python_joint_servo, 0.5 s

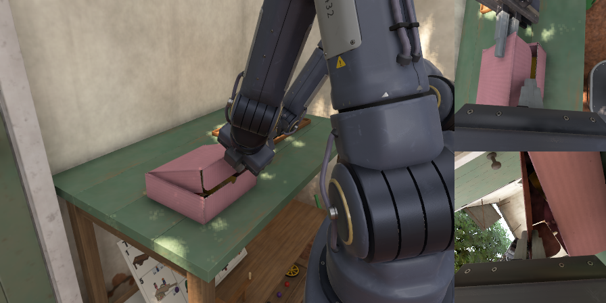R joints 27 53 9 105 62 70 -47, 446 -78 110, 8 100 -4, -32 -1 -95, 6. L joints -52 37 -30 132 -44 -19 -25, 396 -18 92, 44 -47 -77, -87 0 -49, 0. Torso joints 530. Base. Camera 37 538 427, 53 -74 -41, -82 -58 0
right.servo_j([0.469, 0.920, 0.157, 1.825, 1.090, 1.216, -0.825])
right.gripper.move(0.006)
left.servo_j([-0.910, 0.642, -0.528, 2.308, -0.767, -0.330, -0.443])
left.gripper.move(0.000)
torso.move(0.530)
base.move(0.000, 0.000, 0.000)

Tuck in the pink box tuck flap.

right.servo_j([0.488, 0.950, 0.165, 1.820, 1.076, 1.212, -0.923])
right.gripper.move(0.004)
left.servo_j([-0.925, 0.659, -0.545, 2.320, -0.740, -0.362, -0.461])
left.gripper.move(0.001)
